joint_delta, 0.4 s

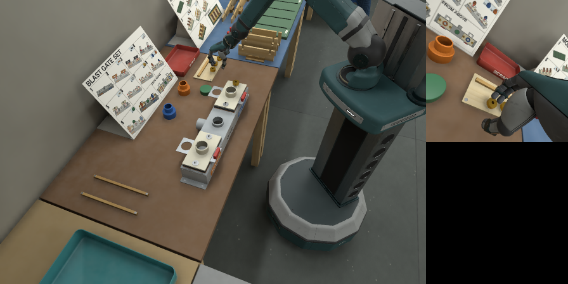R joints 61 48 100 -4 1, 370 -524 896, 0 2 -100, 47 -88 -1, 42, tips 15 18 124, 23 75 125, 6 76 125. Torso joints 705. Base. Camera 844 594 1801, -22 -59 -78, -91 40 -4

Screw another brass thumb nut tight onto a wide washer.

R510574384533488499t500500500m500500500 B500500500
